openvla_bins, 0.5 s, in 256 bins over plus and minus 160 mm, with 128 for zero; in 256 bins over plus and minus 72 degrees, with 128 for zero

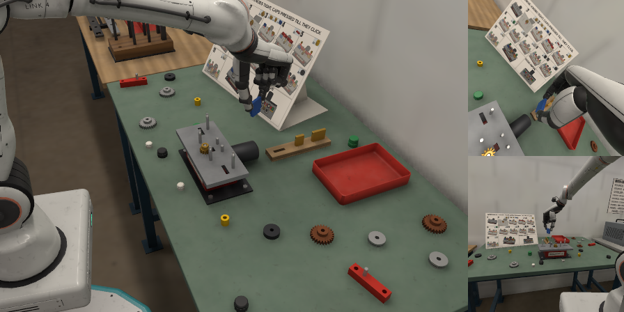R 53 -140 1083, 2 76 65, 60 -53 60, 19, tips 21 38 177, 22 94 178, 9 64 89, -15 61 79, -32 59 72. Base. Camera 755, 0 -77 -64

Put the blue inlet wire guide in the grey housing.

94 125 126 128 102 107 8 128 128 128 128 128 128 128 128 128 128 128 128 128 128 128 128 128 128
